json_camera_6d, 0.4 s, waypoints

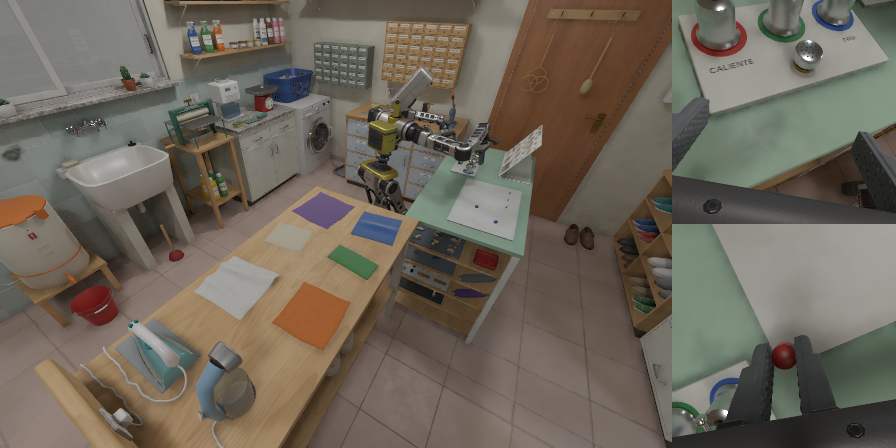R 915 -390 1765, 18 87 46, -69 45 -57, 18. L 867 -598 2104, 33 93 -15, -90 27 -34, 110. Base. Camera 1797, 1 -78 -63
{"right": {"position": [0.915, -0.390, 1.765], "rotation": [0.699, 0.219, -0.680, -0.692, 0.446, -0.568], "gripper": 0.018}, "left": {"position": [0.867, -0.598, 2.104], "rotation": [0.278, -0.249, -0.928, -0.900, 0.269, -0.342], "gripper": 0.110}, "base": [0.000, 0.000, 0.000]}

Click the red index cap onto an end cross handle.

{"right": {"position": [0.964, -0.481, 1.869], "rotation": [0.699, 0.218, -0.681, -0.692, 0.447, -0.567], "gripper": 0.012}, "left": {"position": [0.867, -0.598, 2.104], "rotation": [0.278, -0.250, -0.928, -0.900, 0.269, -0.342], "gripper": 0.110}, "base": [0.000, 0.000, 0.000]}
